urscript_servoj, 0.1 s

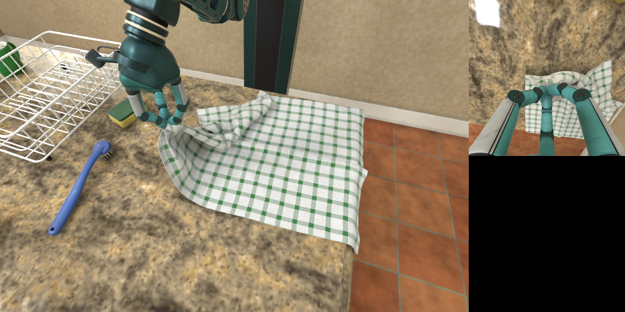R joints -2 65 60 -14 -86 -162, 710 -9 170, 2 0 -100, -94 35 -2, 2, tips 0 -7 152, 10 6 151, -8 5 152. Torso joints 675. Camera 988 247 498, -57 -24 -79, -34 94 -4
servoj([-0.0292, 1.1284, 1.0460, -0.2440, -1.4935, -2.8243])
rq_move(251)
set_thumb([0.000, -0.007, 0.152])
set_index([0.010, 0.006, 0.151])
set_middle([-0.008, 0.005, 0.152])
set_torso([0.675])

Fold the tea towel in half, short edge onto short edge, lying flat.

servoj([-0.1074, 1.1378, 1.0594, -0.2610, -1.5003, -2.7931])
rq_move(193)
set_thumb([0.000, 0.023, 0.132])
set_index([-0.023, -0.013, 0.123])
set_middle([0.026, -0.015, 0.121])
